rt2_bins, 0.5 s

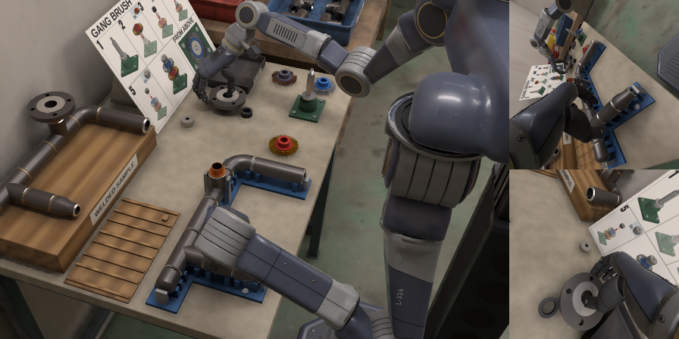R 591 -324 34, -6 -4 -100, 81 58 -7, 46, tips 15 16 124, 21 77 125, 4 77 125, -13 78 121, -27 80 109. L 378 199 95, 34 0 -94, 0 100 0, 46, tips 15 -17 124, 23 -77 125, 6 -78 125, -10 -40 65, -21 -39 59. Base. Camera 145 749 880, 21 -69 -69, -95 -32 2

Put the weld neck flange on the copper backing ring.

0 123 125 142 131 124 128 83 128 119 128 128 138 128 128 138 128 128 138 128 129 136 128 128 128 128 128 128 128 135 128 128 128 128 128 128 128 128 128 128 128 128 128 128 128 128 128 128
